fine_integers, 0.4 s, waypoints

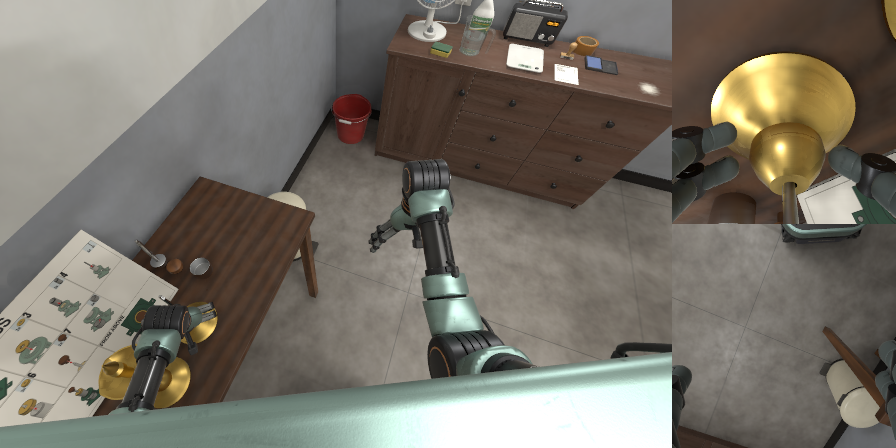R 484 -207 1017, 0 0 -100, 0 100 0, 126, tips 0 -75 146, 12 74 147, -12 74 147. L 400 365 823, 30 18 -94, -37 93 6, 59, tips 0 38 136, 12 -39 141, -12 -37 137. Base. Camera 123 -6 1692, 53 -5 -84, -10 -100 0
48363,-20714,101678,-1,-31384,14,12610,0,-7489,14558,1152,7363,14674,-1151,7363,14674,39954,36482,82312,-5143,27547,1807,5895,0,3785,13600,1151,-3917,14142,-1152,-3723,13710,0,0,0

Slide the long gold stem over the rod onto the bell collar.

48226,-20805,101722,3,-31402,10,12610,0,-7487,14560,1152,7361,14675,-1152,7360,14675,34062,31997,84903,-5167,27526,1891,4997,0,3387,13001,1152,-3363,13282,-1152,-3223,13010,3,-1,-11
